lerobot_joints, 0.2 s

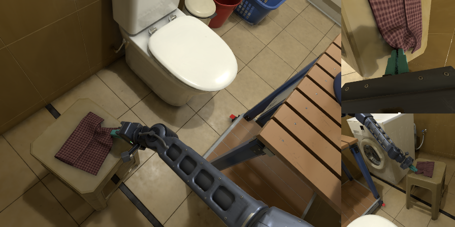R joints -99 93 -51 104 -15 -26 8, 631 483 530, 66 26 -71, 66 26 71, 3. Camera 426 635 1330, 14 -41 -90, -71 -68 20
{"j1.pos": -99.2, "j2.pos": 93.1, "j3.pos": -51.3, "j4.pos": 104.1, "j5.pos": -14.8, "j6.pos": -25.9, "j7.pos": 7.9, "grip.pos": 3}

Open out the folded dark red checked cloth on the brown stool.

{"j1.pos": -99.2, "j2.pos": 92.1, "j3.pos": -50.8, "j4.pos": 104.2, "j5.pos": -15.6, "j6.pos": -24.1, "j7.pos": 8.1, "grip.pos": 0}
